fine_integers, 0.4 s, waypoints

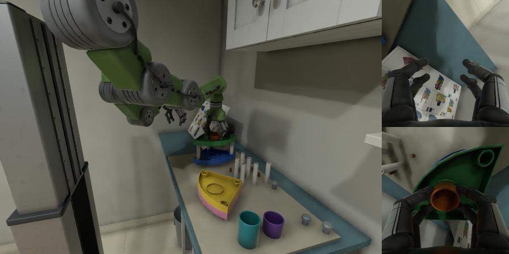R 504 248 153, 6 8 -99, -76 64 0, 40, tips 19 -28 146, 18 28 146, -18 26 146, -18 -26 146. L 357 527 168, 16 14 -98, -66 75 0, 66, tips 18 41 147, 18 -41 147, -18 -41 147, -18 41 147. Base. Camera 147 -586 478, 25 92 -29, 96 -26 0
50395,24754,15309,-12852,27652,686,3973,1920,-2768,14608,1842,2805,14600,-1842,2578,14564,-1842,-2620,14589,35715,52723,16763,-10413,27537,1078,6618,1850,4130,14673,1842,-4088,14664,-1842,-4091,14673,-1842,4064,14669,0,0,0

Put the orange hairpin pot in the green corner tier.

50356,24680,15205,-12845,27646,700,4332,1897,-3034,14621,1842,2920,14603,-1842,2693,14566,-1842,-2735,14593,35736,52747,16744,-10413,27540,1079,6617,1850,4111,14673,1842,-4094,14693,-1842,-4127,14675,-1842,4100,14671,12,-5,0
